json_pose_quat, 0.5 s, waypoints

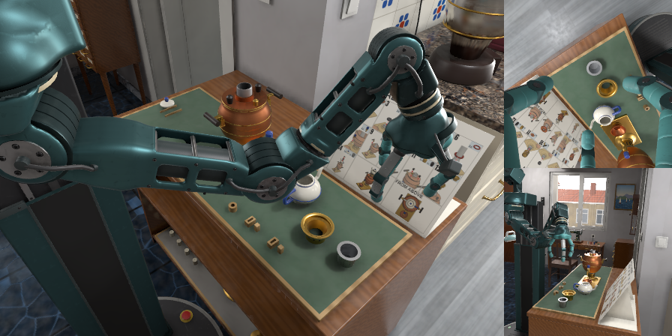R 364 482 320, -4 1 -100, -87 -49 4, 94, tips 0 -55 152, 48 28 152, -48 28 152. Base. Camera 563 -23 778, -57 47 -67, 63 77 0
{"arm": {"position": [0.364, 0.482, 0.320], "rotation": [0.009, 0.862, -0.507, -0.020], "gripper": 0.094, "thumb": [0.000, -0.055, 0.152], "index": [0.048, 0.028, 0.152], "middle": [-0.048, 0.028, 0.152]}, "base": [0.000, 0.000, 0.000]}

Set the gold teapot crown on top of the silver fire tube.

{"arm": {"position": [0.256, 0.479, 0.152], "rotation": [0.002, 0.867, -0.499, -0.006], "index": [0.048, 0.027, 0.152], "middle": [-0.047, 0.027, 0.152]}}
